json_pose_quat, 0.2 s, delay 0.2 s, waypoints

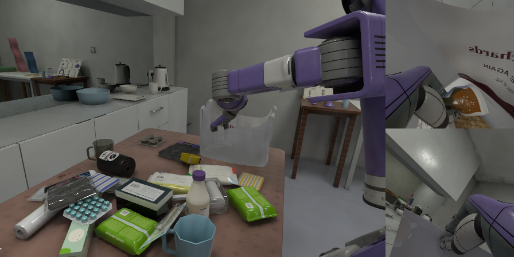R 539 -300 404, 76 13 -64, 63 11 77, 0, tips 18 36 125, 21 52 126, 4 48 126, -12 46 121. L 603 115 57, -11 -13 -99, -83 -53 16, 4, tips 18 -37 123, 16 -57 125, 3 -55 124, -12 -61 121. Base. Camera -292 747 465, 84 -44 -31, -45 -89 4
{"right": {"position": [0.539, -0.300, 0.404], "rotation": [0.274, 0.583, 0.693, 0.323], "gripper": 0.000, "thumb": [0.018, 0.036, 0.125], "index": [0.021, 0.052, 0.126], "middle": [0.004, 0.048, 0.126], "ring": [-0.012, 0.046, 0.121]}, "left": {"position": [0.603, 0.115, 0.057], "rotation": [0.084, 0.873, -0.480, -0.018], "gripper": 0.004, "thumb": [0.018, -0.037, 0.123], "index": [0.016, -0.057, 0.125], "middle": [0.003, -0.055, 0.124], "ring": [-0.012, -0.061, 0.121]}, "base": [0.000, 0.000, 0.000]}

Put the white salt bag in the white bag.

{"right": {"position": [0.539, -0.299, 0.405], "thumb": [0.017, 0.058, 0.117], "index": [0.020, 0.040, 0.121], "middle": [0.005, 0.042, 0.122], "ring": [-0.012, 0.045, 0.121]}, "left": {"position": [0.602, 0.115, 0.041], "rotation": [0.083, 0.873, -0.480, -0.016], "gripper": 0.000, "thumb": [0.018, -0.058, 0.114], "index": [0.020, -0.042, 0.119], "middle": [0.004, -0.052, 0.122], "ring": [-0.012, -0.063, 0.121]}}
